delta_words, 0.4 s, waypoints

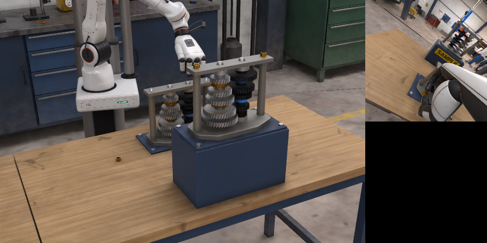R 38 706 1890, 0 100 0, 38 0 -93, 4, tips 25 48 154, 26 82 156, 9 63 92, -15 60 82, -30 58 74. Base. Camera 1676, -1 43 91, 100 2 0

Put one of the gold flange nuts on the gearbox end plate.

R right 5 up 67 near 11 ccw 16 close 4t500503499i501497499m500500500r500500500l501499501 B500500500
